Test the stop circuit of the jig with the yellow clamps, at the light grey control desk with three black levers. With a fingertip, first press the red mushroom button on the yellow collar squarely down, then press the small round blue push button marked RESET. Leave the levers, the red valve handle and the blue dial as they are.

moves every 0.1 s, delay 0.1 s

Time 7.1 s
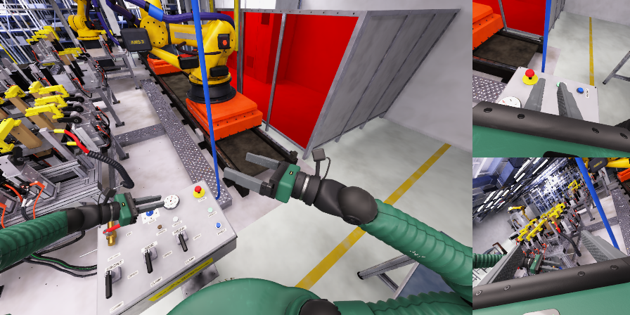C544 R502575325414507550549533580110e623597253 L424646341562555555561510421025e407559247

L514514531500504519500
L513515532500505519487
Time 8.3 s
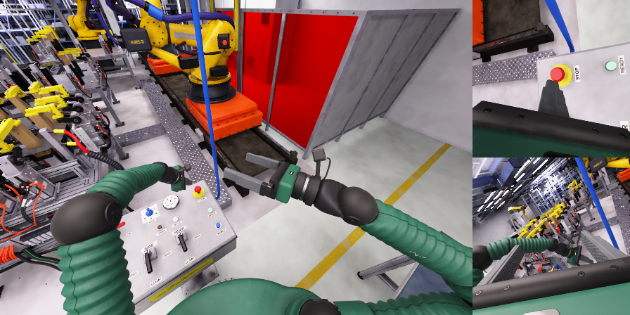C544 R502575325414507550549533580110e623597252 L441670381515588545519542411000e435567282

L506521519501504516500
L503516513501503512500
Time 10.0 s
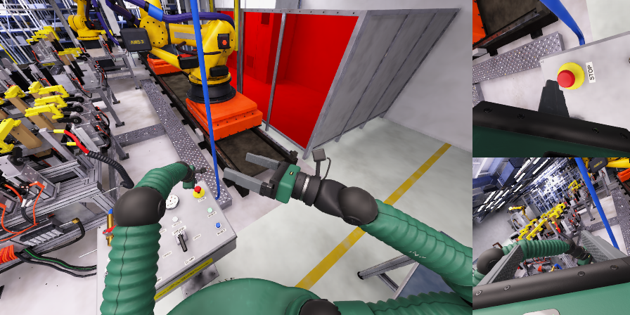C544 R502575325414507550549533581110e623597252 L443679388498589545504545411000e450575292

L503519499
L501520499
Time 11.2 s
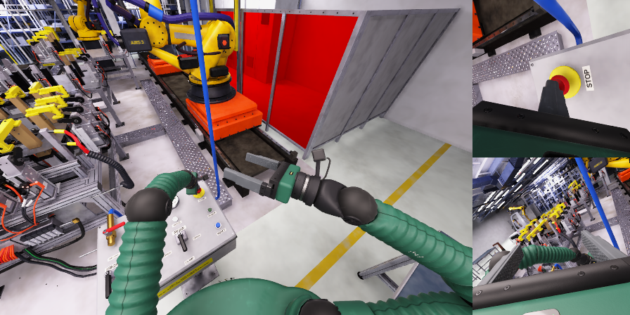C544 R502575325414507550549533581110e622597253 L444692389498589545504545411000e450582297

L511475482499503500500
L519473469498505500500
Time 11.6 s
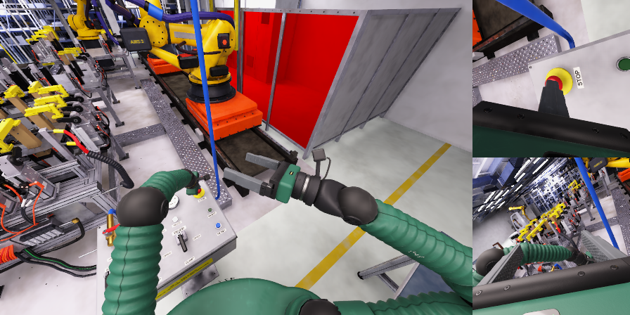C544 R502575325414507550549533581110e623597252 L449684381499590544501544410000e453573290

L530492454498508500500
L530498454498508500500
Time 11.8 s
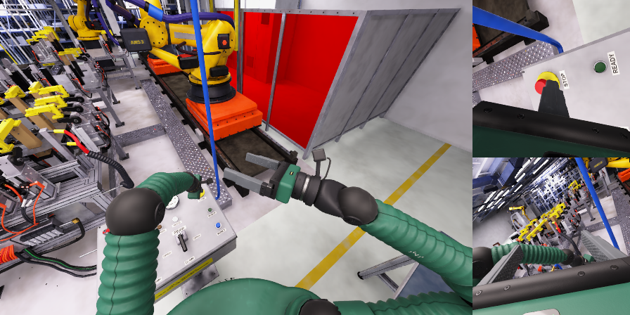C544 R502575325414507550549533581110e623597253 L455681373501590543497543410000e454567285

L530503453498507500500
L530507453497507500500
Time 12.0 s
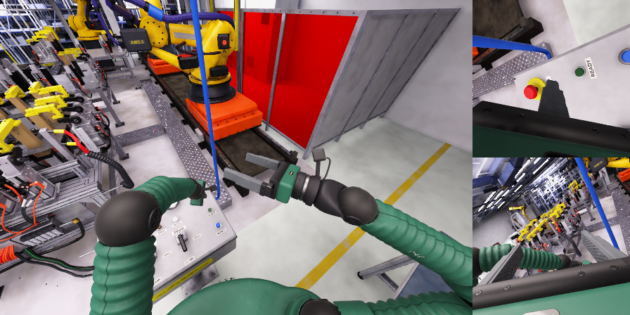C544 R502575325414507550549533581110e623597252 L461680363503590543491543410000e456562280

L529513455497507500500
L527519458498507500500
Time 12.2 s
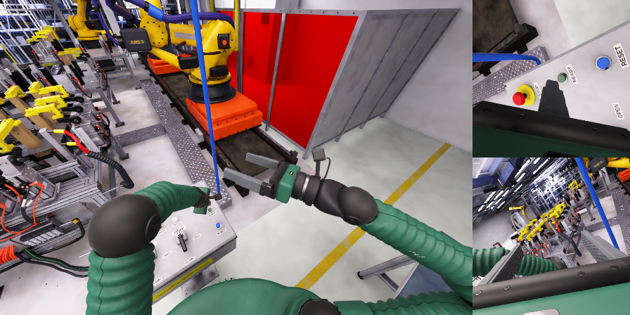C544 R502575325414507550549533581110e623597252 L467682354505591541487541410000e458559276

L522526465498506500500
L516530475499504499500
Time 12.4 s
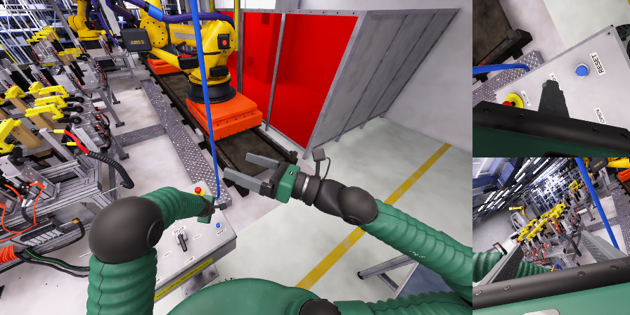C544 R502575325414507550549533581110e622597253 L473686345507592540482540410000e461558275

L508529486499502499500
L502523494
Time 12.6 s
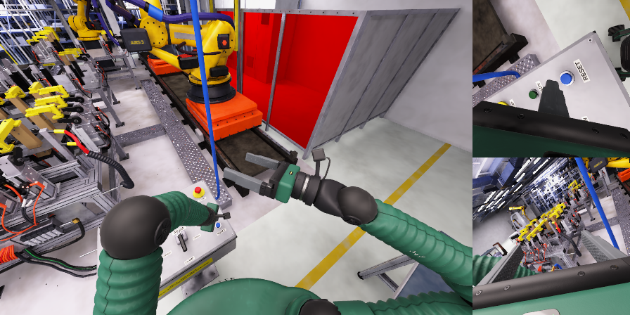C544 R502575325414507550549533581110e622597253 L477692340509592539479540411000e462561278

L499517498
L499512498
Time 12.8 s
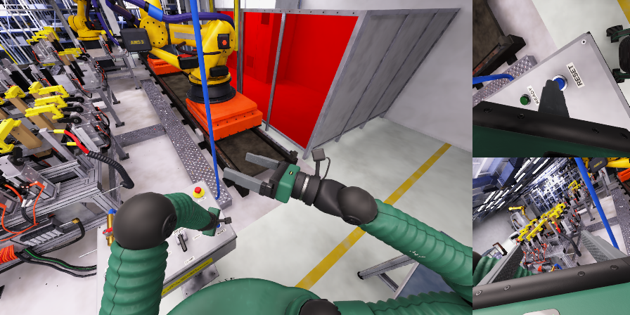C544 R502575325414507550549533580110e622597252 L478698338509592538479539410000e463564281

L499506499
hold
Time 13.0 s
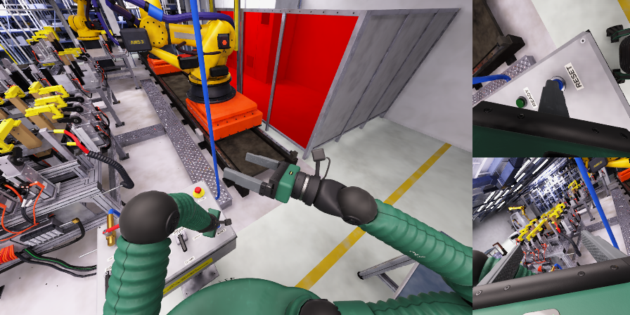C544 R502575325414507550549533580110e622597252 L478701338509592538479539410000e463566283

hold
hold
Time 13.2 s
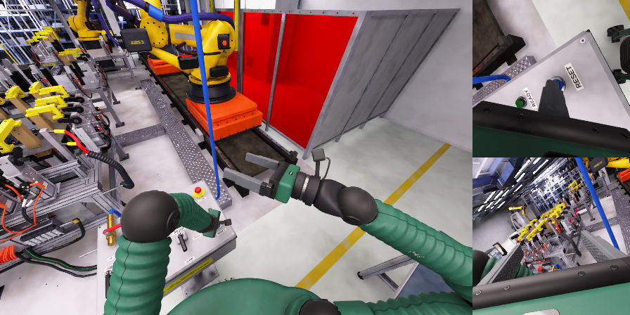C544 R502575325414507550549533581110e622597253 L478701339509592539479540411000e462566284

hold
hold
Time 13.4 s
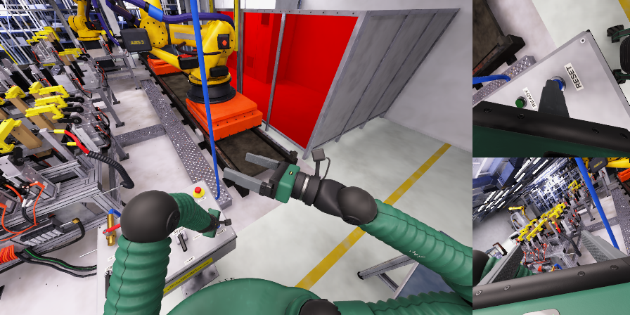C544 R502575325414507550549533581110e622597253 L478701339509592538479539411000e462566283

L499491498
L498479497500500500522
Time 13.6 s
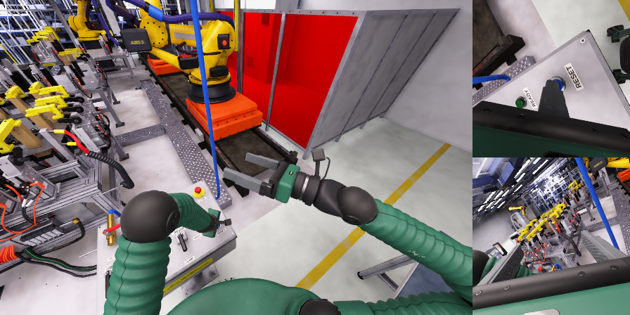C544 R502575325414507550549533581110e622597253 L478701339509592538479539411000e462566284

L497463495
L495451492500500500540
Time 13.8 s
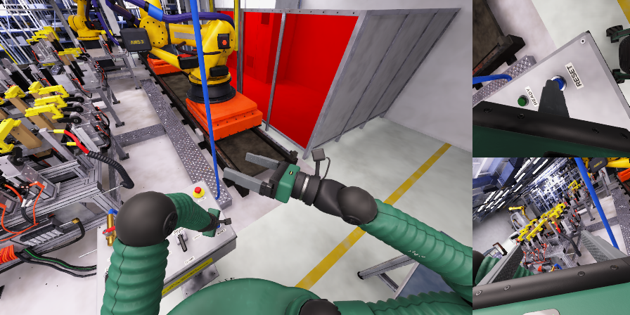C544 R502575325414507550549533581110e622597252 L478697338509592538479539410000e462563280

L492445487500500500540
L490445483500500500540
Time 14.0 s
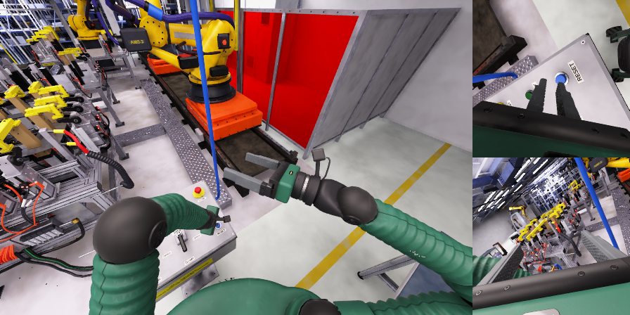C544 R502575325414507550549533581110e622597252 L477688337509592538479539411027e461557272

L488448479499500500540
L487453478499500500540
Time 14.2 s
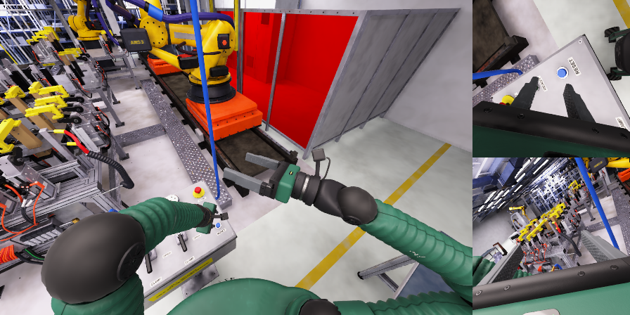C544 R502575325414507550549533581110e622597253 L475676334509592539479540411056e459550262

L487463480500500500539
L490474485
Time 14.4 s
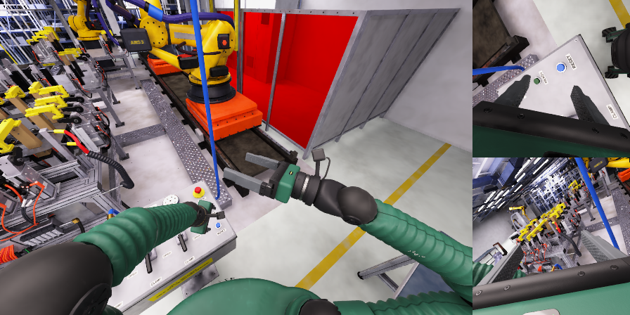C544 R502575325414507550549533581110e622597253 L472666329509592538479540411085e456546251

L494486491
hold
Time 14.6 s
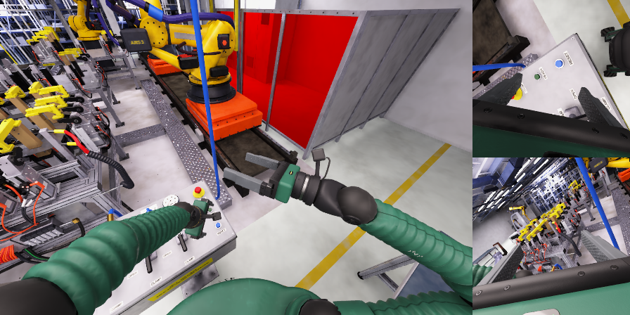C544 R502575325414507550549533581110e623597253 L471661326510592539479540411110e455544244

hold
hold
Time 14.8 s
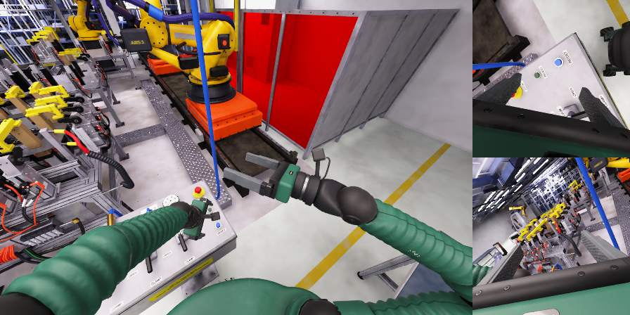C544 R502575325414507550549533581110e623597253 L470660326509592539479540411110e454543243

hold
hold
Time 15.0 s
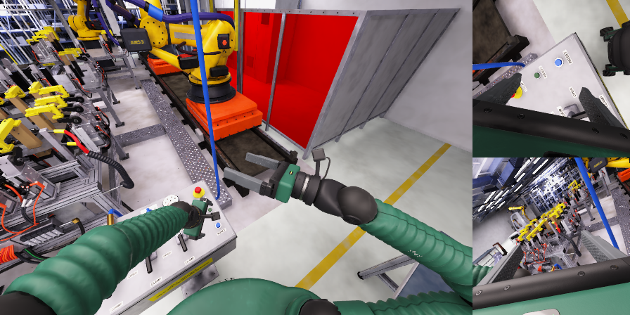C544 R502575325414507550549533581110e623597253 L470660326509592538479540411110e454543243

hold
hold
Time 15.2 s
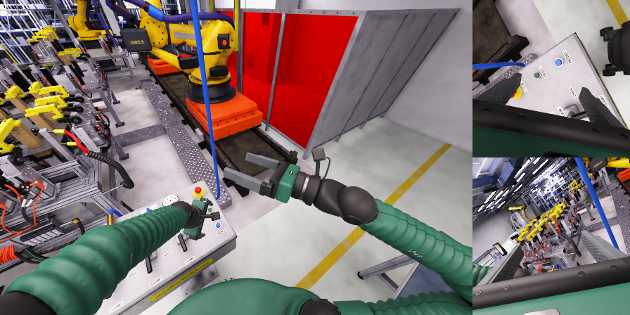C544 R502575325414507550549533581110e623597253 L470660326509592538479540411110e454543243

hold
hold
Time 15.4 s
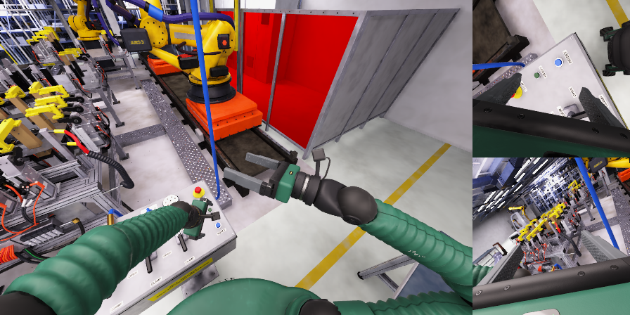C544 R502575325414507550549533581110e623597253 L470660326509592538479540411110e454543243

hold
hold
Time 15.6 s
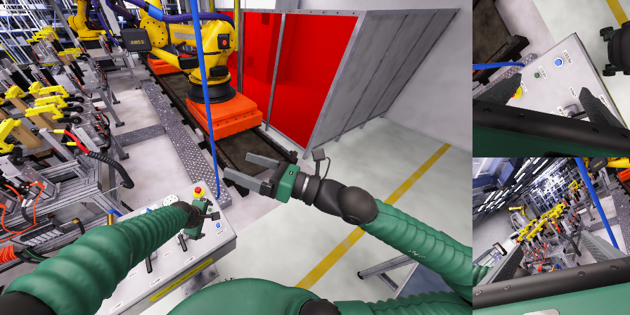C544 R502575325414507550549533581110e623597253 L470660326509592538479540411110e454543243

hold
hold
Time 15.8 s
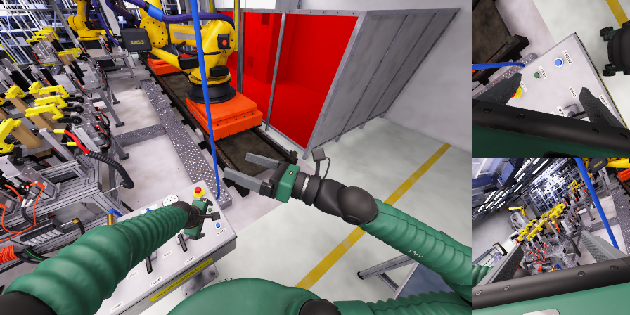C544 R502575325414507550549533581110e623597253 L470660326509592538479540411110e454543243

hold
hold
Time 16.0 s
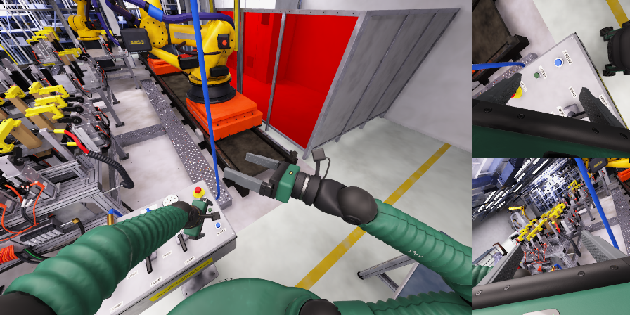C544 R502575325414507550549533581110e623597253 L470660326509592538479540411110e454543243

hold
hold
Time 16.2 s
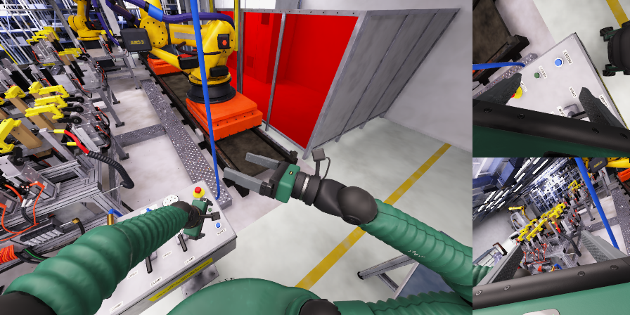C544 R502575325414507550549533581110e623597253 L470660326509592538479540411110e454543243

hold
hold
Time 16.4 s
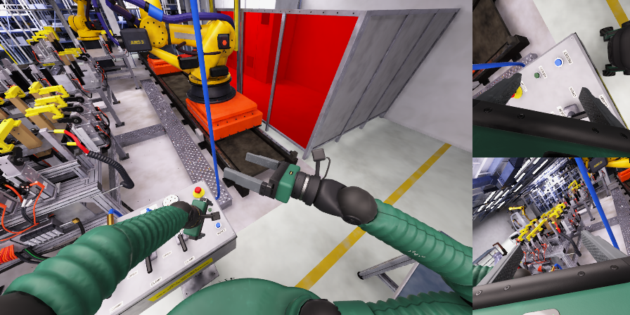C544 R502575325414507550549533581110e623597253 L470660326509592538479540411110e454543243

done
